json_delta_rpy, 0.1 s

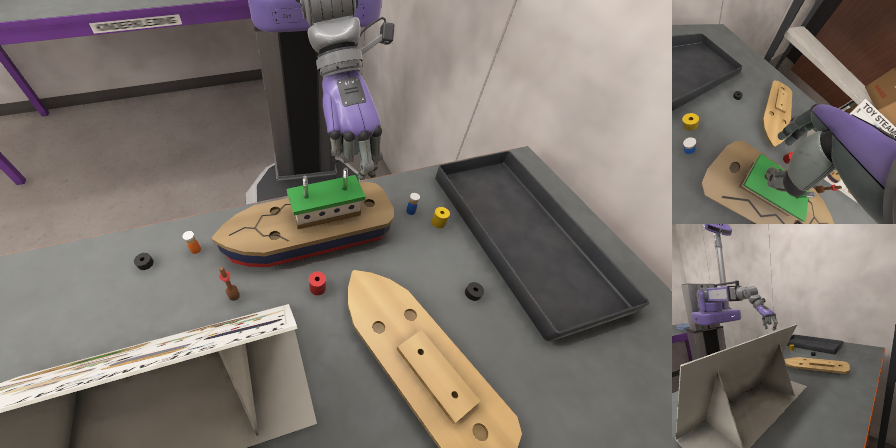R 679 39 193, -1 4 -100, 99 13 0, 44, tips 15 18 122, 23 77 123, 6 77 123, -8 32 78, -18 32 70. Base. Camera 1102 -80 574, -61 11 -79, 17 99 1

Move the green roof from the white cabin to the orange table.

{"arm": {"position": {"x": -0.8, "y": -15.6, "z": 0.1}, "rotation": {"roll": 0.2, "pitch": -0.1, "yaw": 0.1}}}
